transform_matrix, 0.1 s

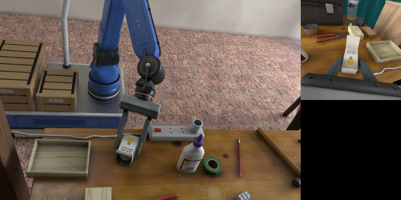R 325 -908 29, -29 -73 -62, -93 36 1, 61. Camera 219 -1416 726, 20 71 -67, 98 -13 16
matrix: -0.219 -0.932 -0.289 0.325 -0.578 0.363 -0.731 -0.908 0.786 0.007 -0.619 0.029; gripper: 0.061

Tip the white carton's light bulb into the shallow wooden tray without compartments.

matrix: -0.221 -0.931 -0.289 0.325 -0.578 0.364 -0.731 -0.908 0.786 0.005 -0.618 0.029; gripper: 0.069
